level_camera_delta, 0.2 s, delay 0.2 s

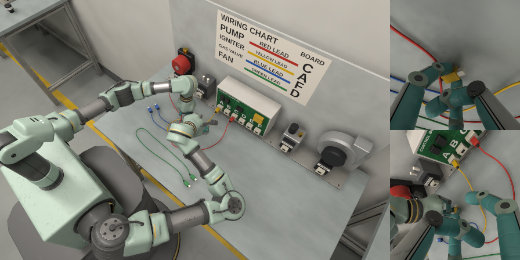R 0 839 564, 29 66 70, -28 75 -59, 36, tips 0 28 102, 22 12 147, -21 12 146. L -77 1007 696, -7 100 -3, 96 8 26, 22, tips 0 -28 103, 14 -5 150, -13 -5 149. Base. Camera 1896, -3 85 52, 100 3 0

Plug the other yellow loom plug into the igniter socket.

R500500500500500500499t500500500i500500499m500500500 L509496503501500497485t500500500i489502496m511501496 B500500500
